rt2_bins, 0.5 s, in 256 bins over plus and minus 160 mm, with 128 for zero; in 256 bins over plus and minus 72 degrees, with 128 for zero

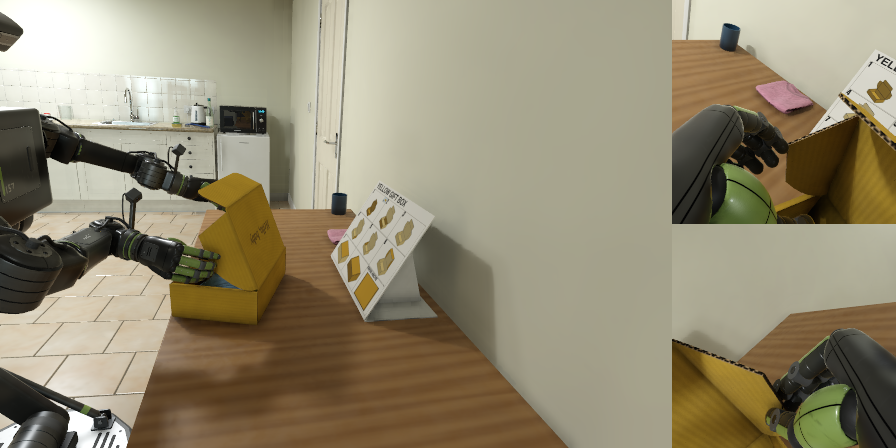R 509 -149 169, 89 29 -35, 36 -92 15, 0, tips 16 40 124, 22 53 127, 4 55 125, -13 61 121, -28 51 109. L 545 147 209, 76 -37 -54, -48 -88 -6, 55, tips 15 -14 125, 20 -86 124, 4 -81 126, -13 -81 122, -27 -83 110. Base. Camera 593 -999 511, 21 93 -29, 98 -20 5

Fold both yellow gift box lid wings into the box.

0 128 128 128 128 128 128 255 128 128 128 128 129 129 128 128 128 128 128 128 128 128 128 128 128 128 128 128 128 120 128 128 128 128 132 129 128 128 128 128 128 128 128 128 128 128 128 128
